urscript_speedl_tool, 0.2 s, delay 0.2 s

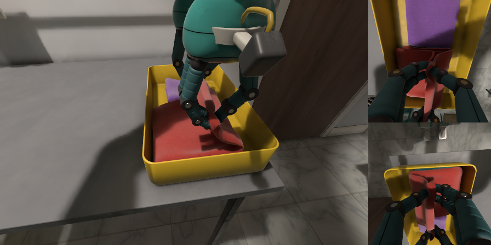R 43 147 181, 0 100 5, -99 0 -14, 4, tips 0 -11 143, 12 10 145, -12 10 145. L 26 149 312, 0 100 0, 99 0 14, 2, tips 0 9 143, 12 -10 146, -12 -11 146. Base. Head -8 42. Camera 1041, 0 67 74, 100 0 0

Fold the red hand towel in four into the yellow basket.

speedl(in_tool([0.002, 0.054, 0.042, -0.20, 0.02, 0.01]), a=5) # right
rq_move(255) # right
set_thumb([0.000, 0.000, 0.000]) # right
set_index([0.000, 0.000, 0.000]) # right
set_middle([0.000, 0.000, 0.000]) # right
speedl(in_tool([0.000, -0.058, 0.042, 0.19, 0.01, 0.00]), a=5) # left
rq_move(255) # left
set_thumb([0.000, 0.000, 0.000]) # left
set_index([0.000, 0.000, 0.000]) # left
set_middle([0.000, 0.000, 0.000]) # left
set_base([0.000, 0.000, 0.00])
set_head([0.00, 0.00])
